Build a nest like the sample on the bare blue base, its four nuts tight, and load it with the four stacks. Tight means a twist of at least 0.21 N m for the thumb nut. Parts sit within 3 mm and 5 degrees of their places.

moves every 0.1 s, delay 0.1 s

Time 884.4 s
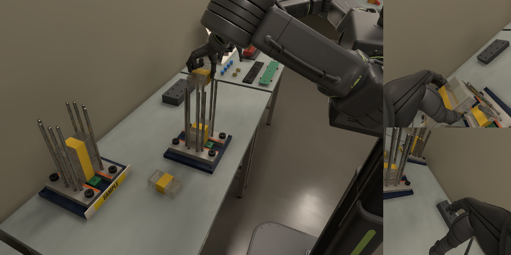C537 R546611519500600500400500502077t513494605i520584605m506583605r491534555l482533550e643556528 L513593446500600499591500458050t512493605i520431605m505431605r492464547l482465543e522526363

Lt502479498
L501500498
L501500497
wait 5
L500500499
L500502500
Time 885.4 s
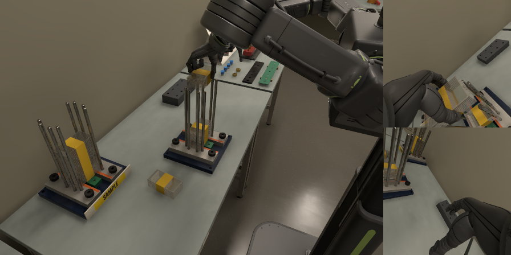C537 R546611519500600500400500502077t513494605i520584605m506583605r491534555l482533550e643556528 L513593445500600499591500458050t512493605i520431605m505431605r492464547l482465543e522526363

L500504500
L501506499
L501508499
L501509498
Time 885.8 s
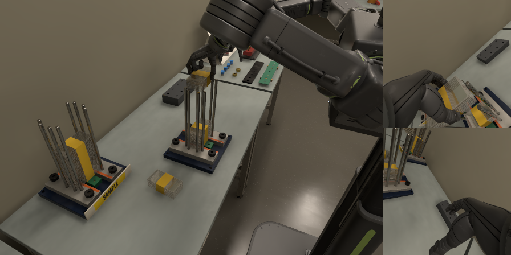C537 R546611519500600500400500502077t513494605i520584605m506583605r491534555l482533550e643556528 L513595446500600499591500458050t512493605i520431605m505431605r492464547l482465543e522527364

L501510498
L501509498e500502504
L501507498
L501504498
